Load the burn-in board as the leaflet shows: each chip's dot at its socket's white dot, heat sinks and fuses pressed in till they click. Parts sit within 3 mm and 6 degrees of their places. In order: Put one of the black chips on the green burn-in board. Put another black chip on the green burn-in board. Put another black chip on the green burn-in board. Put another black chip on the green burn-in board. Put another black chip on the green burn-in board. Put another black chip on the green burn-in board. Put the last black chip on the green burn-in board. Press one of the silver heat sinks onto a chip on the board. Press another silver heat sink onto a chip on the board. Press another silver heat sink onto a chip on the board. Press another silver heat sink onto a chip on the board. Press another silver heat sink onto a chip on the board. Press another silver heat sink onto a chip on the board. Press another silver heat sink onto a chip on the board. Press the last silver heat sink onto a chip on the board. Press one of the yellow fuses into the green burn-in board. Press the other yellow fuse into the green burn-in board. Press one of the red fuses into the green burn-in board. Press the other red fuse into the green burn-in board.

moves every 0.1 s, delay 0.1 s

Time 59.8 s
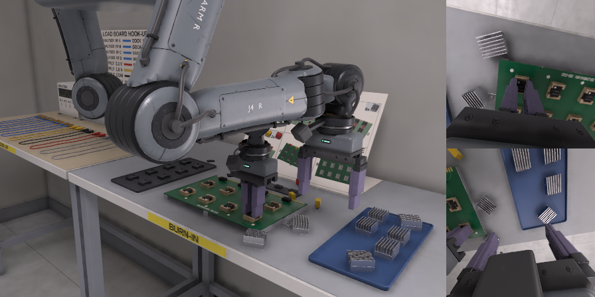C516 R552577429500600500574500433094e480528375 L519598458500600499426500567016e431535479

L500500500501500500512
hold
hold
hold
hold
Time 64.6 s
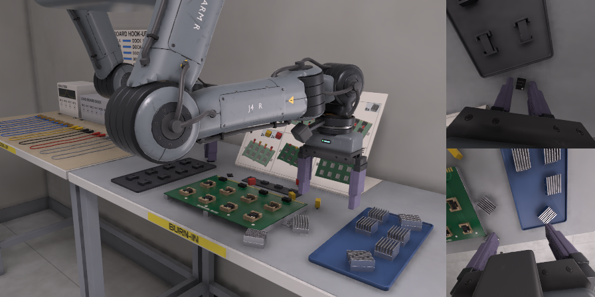C516 R552577429500600500574500433094e480528375 L491603578499600500467500594030e434530511

L500504500
L501502500500501499500
L501502500
hold
hold
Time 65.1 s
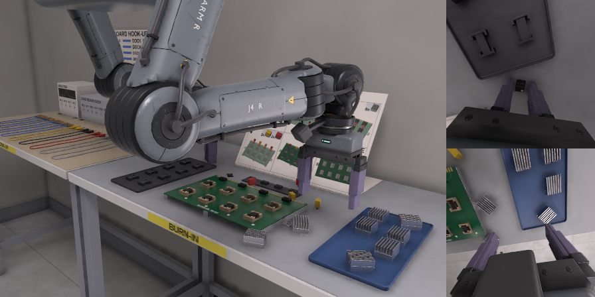C516 R552577429500600500574500433094e480528375 L492604578500600500467500595030e434530512

L500500500500500500496
hold
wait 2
L500500500500500500496
hold
L500500500500500500496
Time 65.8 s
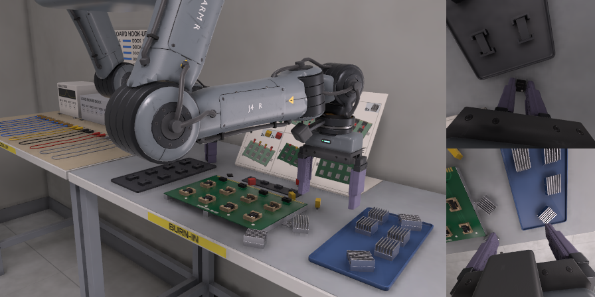C516 R552577429500600500574500433094e480528375 L492604578500600500467500595022e434530512

hold
L500500500500500500496
hold
L500500500500500500496
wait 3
Le499498504
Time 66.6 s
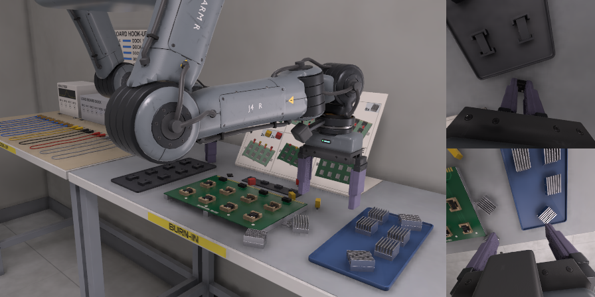C516 R552577429500600500574500433094e480528375 L492604578500600500467500595016e434530512

Le497497508
Le496497510
Le497497512
Le497495513
Le497494514
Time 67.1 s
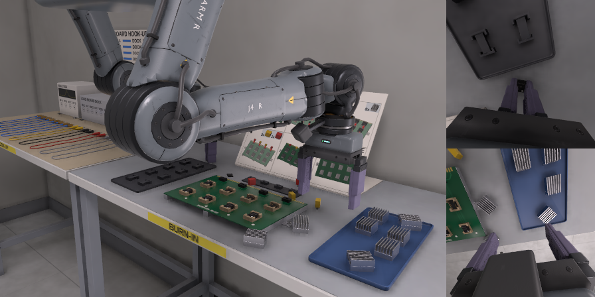C516 R552577429500600500574500433094e480528375 L492604578500600500467500595016e432529516

Le497493515
Le498493516
Le498492517
Le498491518
Le498489518
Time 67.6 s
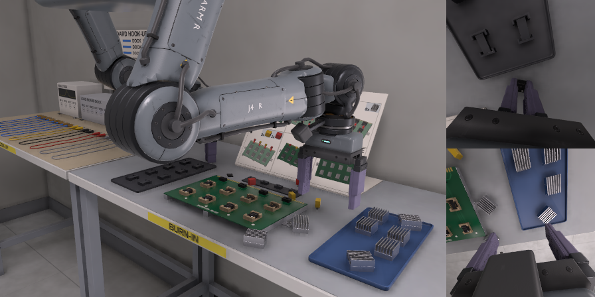C516 R552577429500600500574500433094e480528375 L492604578500600500467500595016e431525524

L500500500e499489518
Le499488518
Le499488518
Le499487517
Le500487516
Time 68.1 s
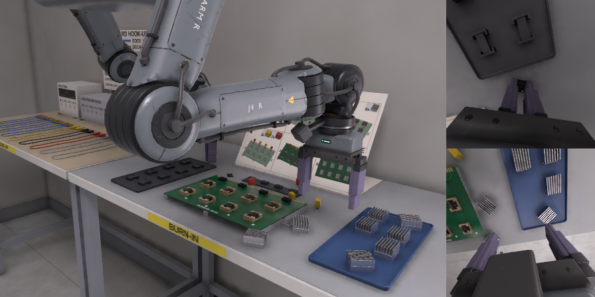C516 R552577429500600500574500433094e480528375 L492604578500600500467500595016e430519534

Le501487516
Le501487515
Le501487514
Le502486513
Le502486513
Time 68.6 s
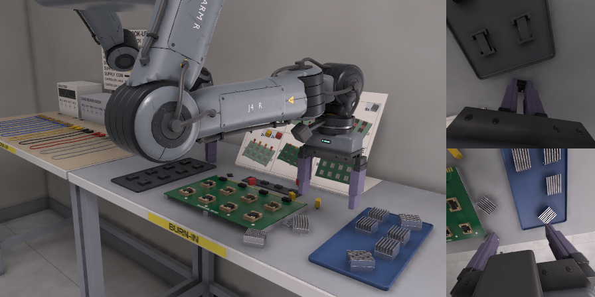C516 R552577429500600500574500433094e480528375 L492604578500600500467500595016e430512542

Le503486513
Le503487512
L500497500
L500493500e499492507
L500486500
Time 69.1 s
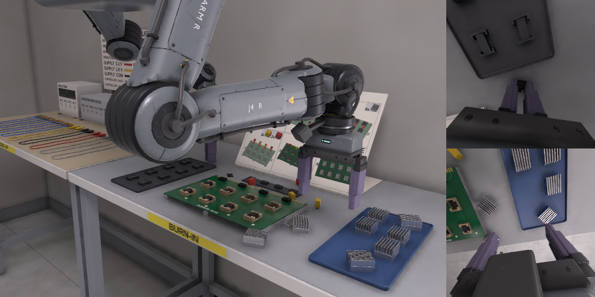C516 R553577429500600500574500433094e480528375 L491604578500600500467500594016e430505548

L501477500
L503470493
L507467483
L512476472500498501500e499495504
L515491462499495501500e506494504
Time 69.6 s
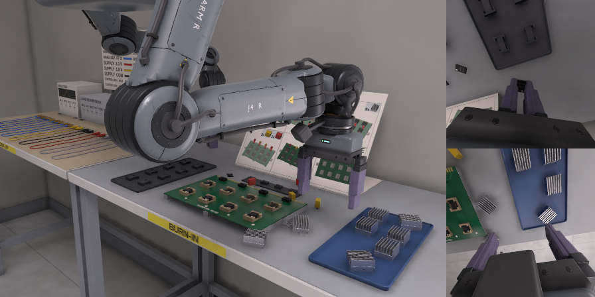C516 R552577429500600500574500433094e480528376 L494589573501600501467500594016e426501552

L517499457499494500500e510493503
L517500456500494500500e513493502
L518500455500493500500e516495501
L518501455499493500500e518502495
L517500456499493500500e518508490
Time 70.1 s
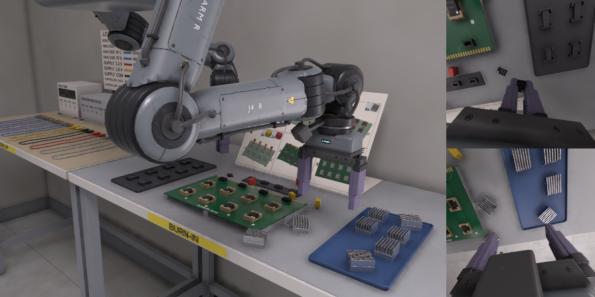C516 R553577429500600500574500433094e480528375 L503589549500600501456499590016e432498553

L518500456500493500500
L518501456500493500500
L518501456500494500500
L518500457500494500500
L518499456500493500500
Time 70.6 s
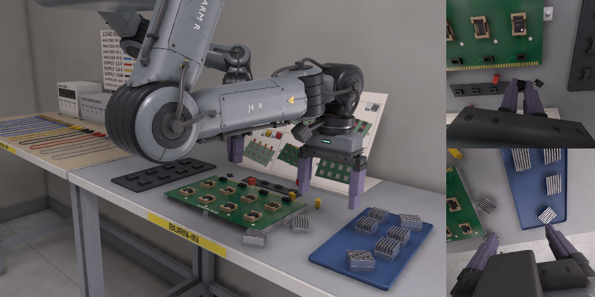C516 R552577429500600500574500433094e480528375 L512589525500600500445500583016e442504545

L517499456499493500500
L517499456500493500500
L518499457500493500500
L518500456500494500500e527501477
L517501456500494500500e527499476
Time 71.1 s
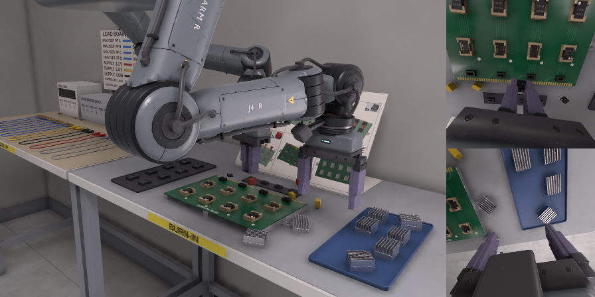C516 R553577429500600500574500433094e480528375 L521588501500600500434500575016e455508533

L518500456500493500500e526500473
L518500456500494500500
L517502457500496500500
L513507465500497500500
L509514476
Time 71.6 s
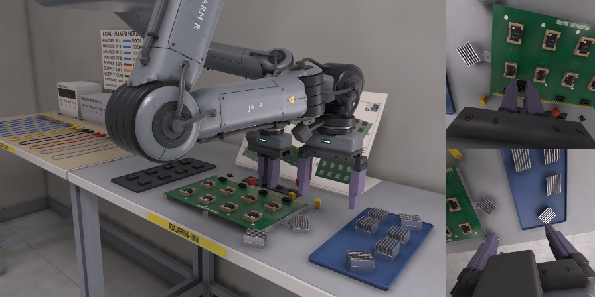C516 R553577429500600500574500433094e480528375 L530589477500600500427500568016e469508517

L505515488
L502512496
L500506500
L500502500
hold
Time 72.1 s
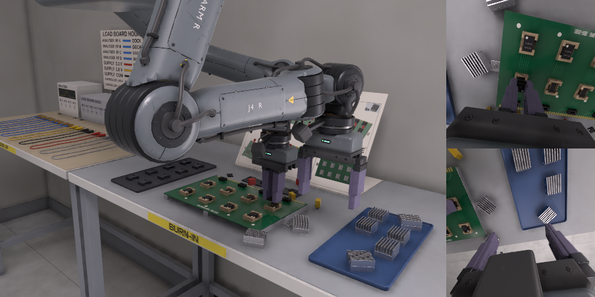C516 R552577429500600500574500433094e480528375 L532595472500600500426500567016e472509511

hold
L500502500
L500504500
L500506499
L500506500
L500504500
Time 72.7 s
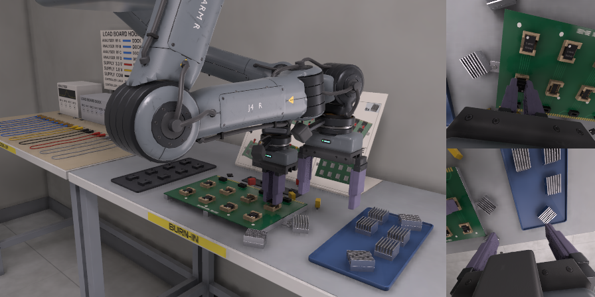C516 R552577429500600500574500433094e480528375 L532597472500600500426500567016e472510510

L500502500499500499500
hold
hold
hold
L500500500500500500514
L500500500500500500512
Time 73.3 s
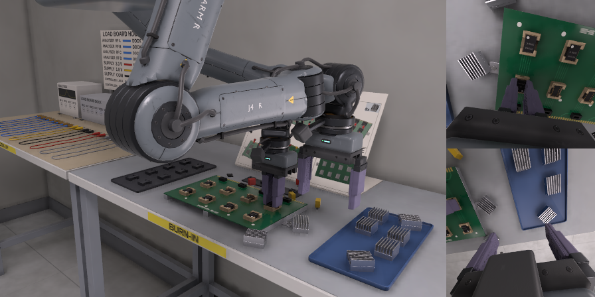C516 R553577429500600500574500433094e480528375 L532598472500600499426501567016e471510511

hold
hold
hold
hold
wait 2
L500498500
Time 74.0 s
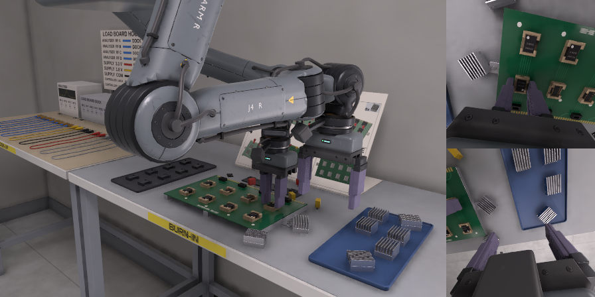C516 R552577429500600500574500433094e480528375 L532598472500600499426501567028e471510511

L500496500
L500492501
L499488502
L498485504
L497483508501501501505
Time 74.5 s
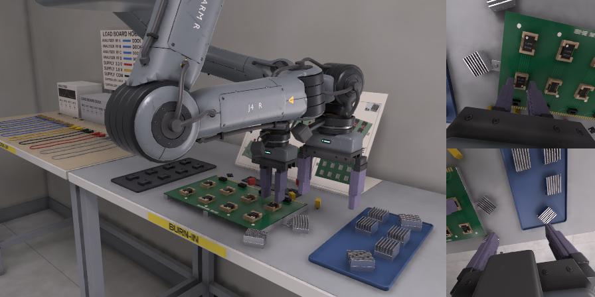C516 R553577429500600500574500433094e480528375 L532594472501600499426501567028e471510512

L496486513501508501500
L494490517500515500500e499489521
L492496519500517500500e500484527
L493498521500518500504e501480526
L493499520500519500497e500481523
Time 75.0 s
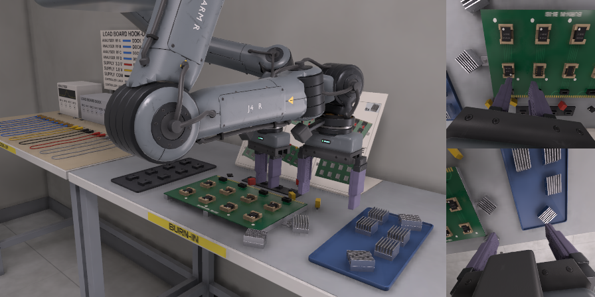C516 R552577429500600500574500433094e480528376 L529588481500600500442500582033e471505521

L493500520500519500500e496486520
L492501520499518501500
L492500521500518501500
L493500521500518500500
L493500520500518500500
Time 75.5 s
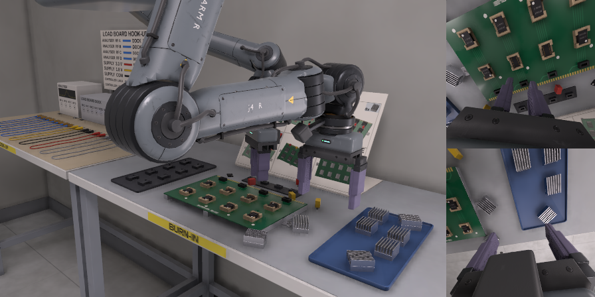C516 R553577429500600500574500433094e480528376 L525588492500600500475500597030e469498531

L492500520500518500500
L493500519500519500500
L493500520500519500500
L493500520500518500500
L492500520500518500500
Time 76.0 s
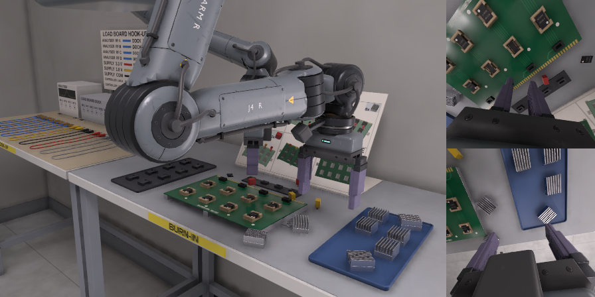C516 R553577429500600500574500433094e480528376 L521588503500600500510500599030e464494539

L493500520500518500500
L493500520500518500500
L493500520500518500500e493489513
L492500521500518500500e493488512
L493500521500518500500
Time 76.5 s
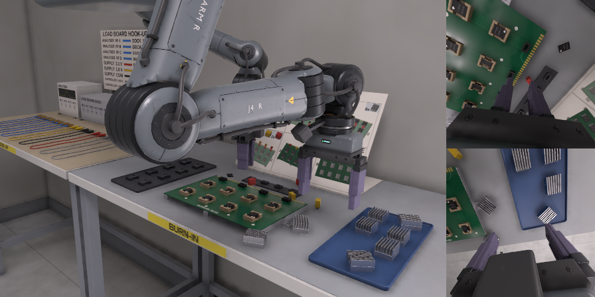C516 R552577429500600500574500433094e480529375 L517588514500600500544500590030e459489546

L493500520500519500500
L492500520500519500500
L492500520500518500500
L493500520500518500500
L493500520500518500500
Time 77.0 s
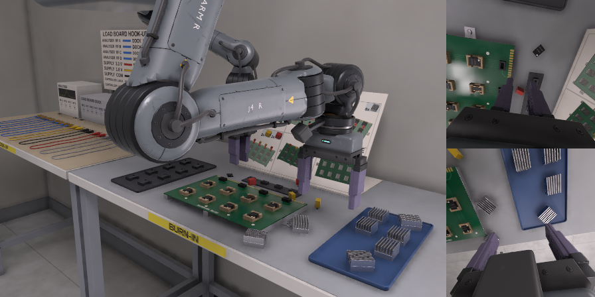C516 R552577429500600500574500433094e480528376 L513588525500600500572500569030e455484552

L492500521500518500500
L492501521500519500500
L493503521500519500500
L494507518500518500500
L494511516500518500500e499496502
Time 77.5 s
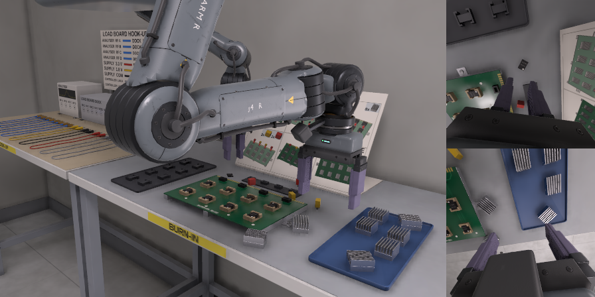C516 R552577429500600500574500433094e480528376 L510589537500600500592500539030e451480556

L496515511500517499500e502499500
L498518507500515499500
L499517503500509500500
L500514501
L500509500
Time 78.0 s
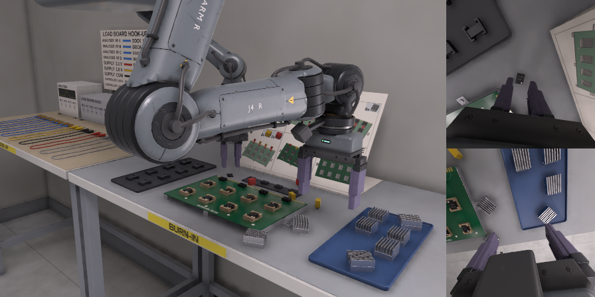C516 R552577429500600500574500433094e480528375 L508598541500600500599500515030e452481555

L499505500
L500502500
L500501500
hold
hold
L500502500500501500500
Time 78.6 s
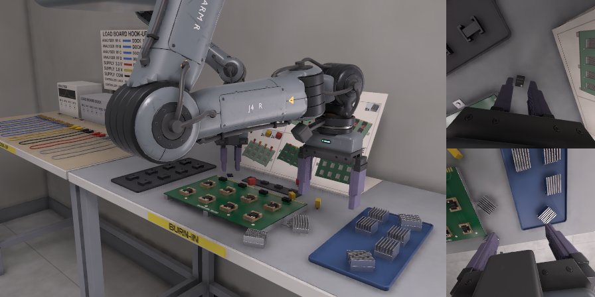C516 R553577429500600500574500433094e480528375 L508600541500600500599500516030e452483554

L499505500
L499507500500501500500
L499507500
L500506500
L500506500
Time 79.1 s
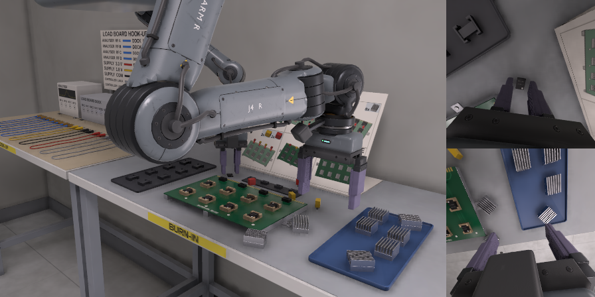C516 R552577429500600500574500433094e480528375 L508602541500600500599500514030e453484553

L500504499
L500502500
L500501500
hold
hold
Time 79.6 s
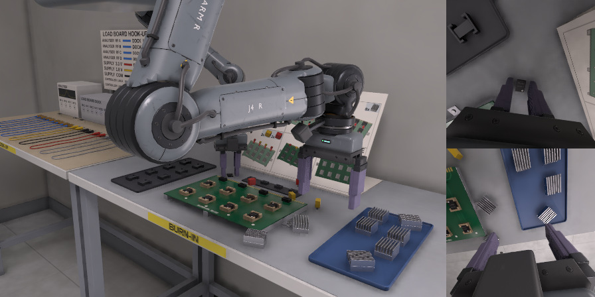C516 R553577429500600500574500433094e480528375 L508604541500600500599500514030e453486552

hold
L500500501500500500496
hold
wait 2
L500500500500500500496
hold
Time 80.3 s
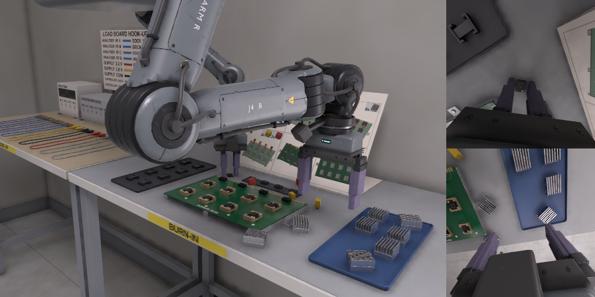C516 R552577429500600500574500433094e480528375 L508604541500600500599500514026e453486552

L500500500500500500496
hold
L500500500500500500496
hold
L500500500500500500496
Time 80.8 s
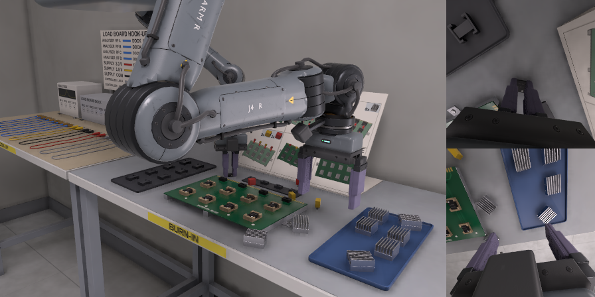C516 R552577429500600500574500433094e480528375 L508604541500600500599500514017e453486552

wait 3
L500498500
L500496500
L500493500
L499490500
L499486500
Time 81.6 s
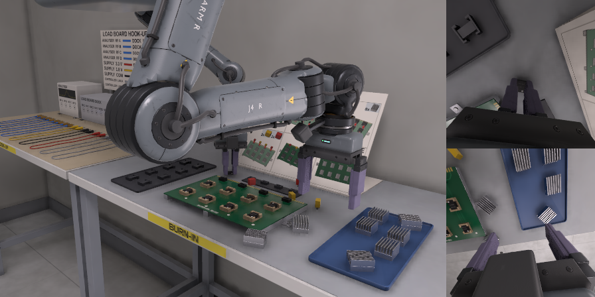C516 R553577429500600500574500433094e480528375 L507602541500600500599500514016e452485553

L500483500500499500500
L501482500500493500500
L501482498500486500500
L501483495500482500500
L502485491500481501500
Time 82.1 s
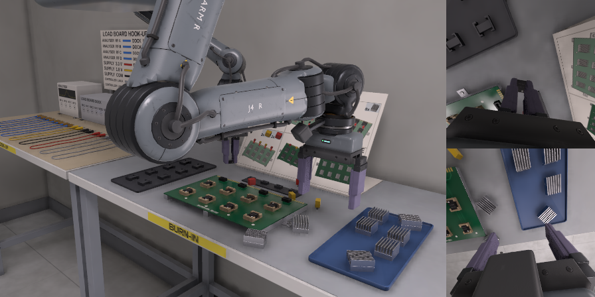C516 R552577429500600500574500433094e480528375 L508593541501600500596499528016e449480556

L503489487500482501500e502499499
L503492483500482500500e503501498
L504496482500481500500e503505497
L503499481500482500500e504508495
L504500482500482500500e504508495
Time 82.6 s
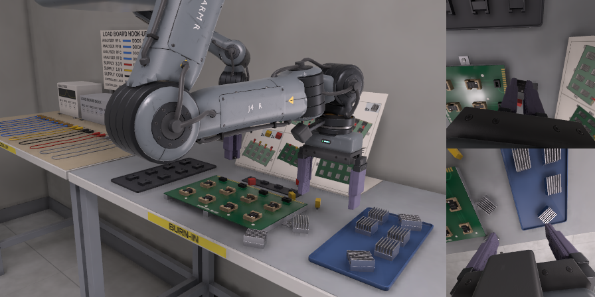C516 R552577429500600500574500433094e480528375 L509588533500600500580500560016e450481556

L504501482500481500500
L504501482500482500500
L504500481500482500500
L504500482500481500500
L504500482500481500500
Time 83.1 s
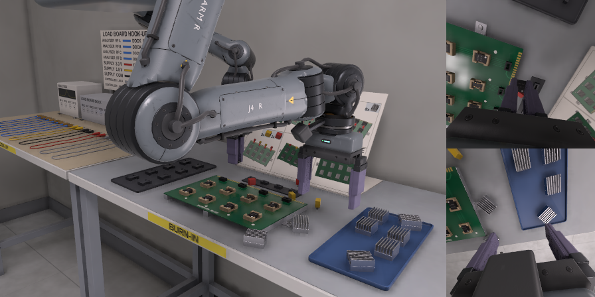C516 R552577429500600500574500433094e480529375 L511588522500600500554500584016e452486553

L504500482500482500500
L504500482500482500500
L503500482500482500500
L503499481500482500500
L503499481500481500500
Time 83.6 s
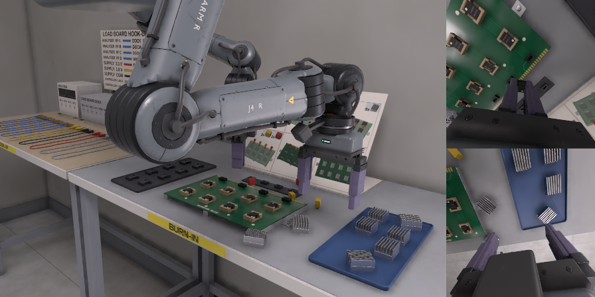C516 R553577429500600500574500433094e480529375 L513588512500600500521500598016e455491548

L504500482500481500500
L504501482499482500500e509503492
L504500482500482500500e513496494
L504500482500482500500e512499493
L504500482500481500500e508504491
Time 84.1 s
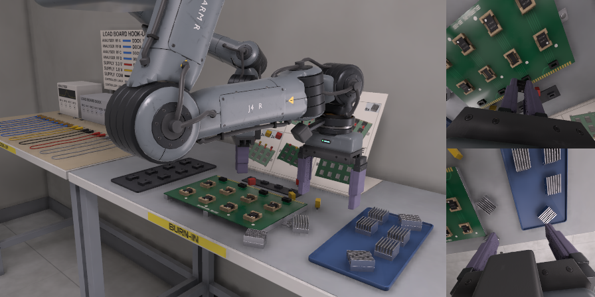C516 R553577429500600500574500433094e480528375 L515588502500600500486500599016e459494544

L503500482500481500500e510500491
L504500482500482500500e512498492
L505500483500482500500e509503491
L504501482500481500500e506508489
L503502482500481500500
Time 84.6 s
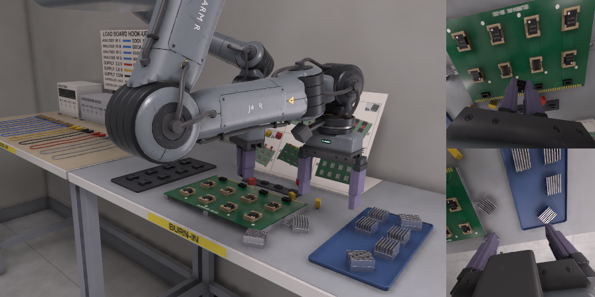C516 R553577429500600500574500433094e480529375 L517588492500600500452500588016e465495538

L503503482500482500500
L503507484500483500500
L502511487500485500500
L501511493500491499500
L501510497
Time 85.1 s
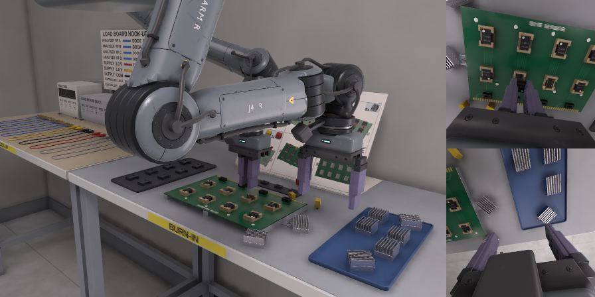C516 R553577429500600500574500433094e480528375 L518592484500600500427500568016e467500531

L501508500
L500505500500500500500
Le497504498
hold
hold
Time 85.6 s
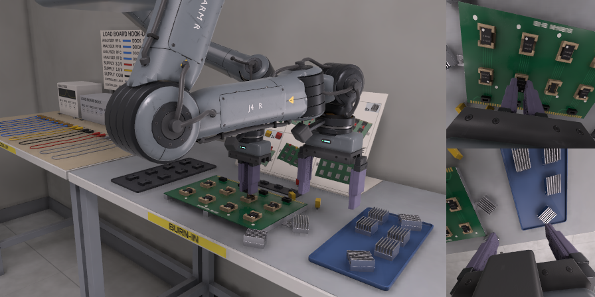C516 R552577429500600500574500433094e480528375 L518595484500600500426500568016e466503530

L501500500
hold
L501502500
L501504501
L501505501
L501505501
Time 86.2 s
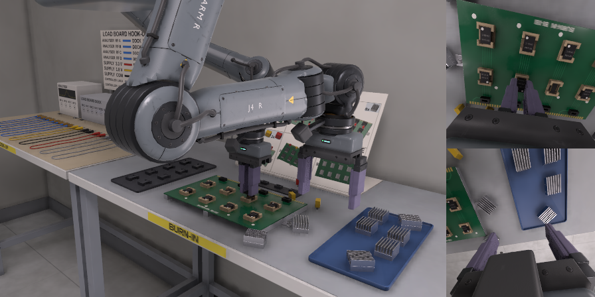C516 R552577429500600500574500433094e480528375 L519596484500600500426500568016e466503529

L500504500
L500504499
L500503500
L500502500
hold
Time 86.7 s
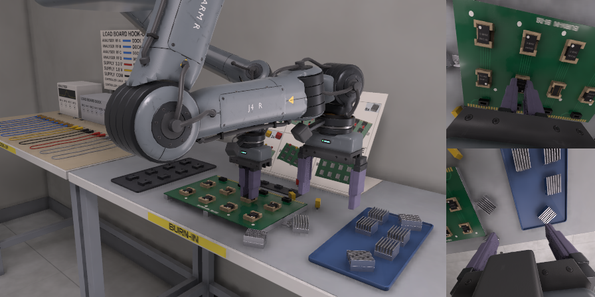C516 R553577429500600500574500433094e480528375 L519598484500600500426500568016e466504528

hold
L500501500500499501515
L500501500500499501512
L500501500500500500500
L500501500
hold
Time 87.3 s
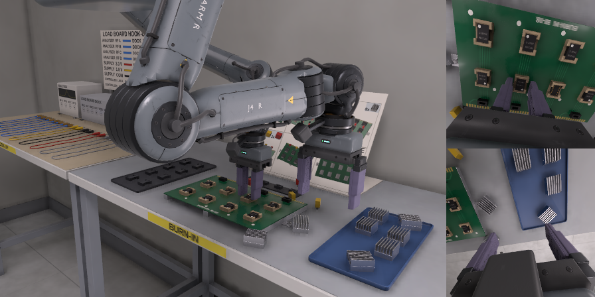C516 R552577429500600500574500433094e480528375 L519598484499600500426500567030e466504528

hold
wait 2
L500495500
L499490501
L498483504
L494478508500501500500
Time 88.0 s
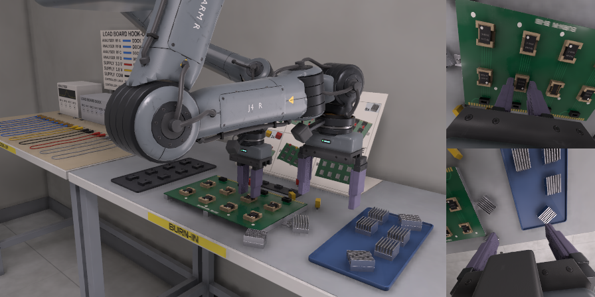C516 R553577429500600500574500433094e480528375 L519596484500600500426500567028e466503529

L484481519500505500500
L475488530500510500505
L470495537500514500500e470488533
L469498538500516500500
L469500537500516501500
